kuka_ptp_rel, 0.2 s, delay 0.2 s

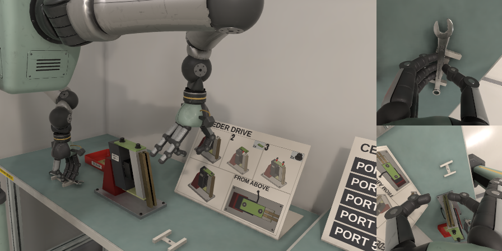R joints 119 77 -131 138 -78 -4 -17, 332 -348 263, 0 0 -100, -96 26 0, 30, tips 0 -25 129, 23 99 132, 0 23 131, -23 102 129. L joints 41 53 -98 122 -58 -51 163, 246 213 22, 5 1 -100, -95 -30 -5, 8, tips 0 14 145, 23 -11 146, 0 -12 147, -23 -12 147. Torso joints 851. Base. Camera -307 -938 598, 70 66 -28, 70 -71 6

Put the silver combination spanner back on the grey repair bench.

L: PTP_REL {A1 0.29, A2 0.03, A3 0.20, A4 0.64, A5 -1.19, A6 0.02, A7 0.90}
L: GRIP(0.0)
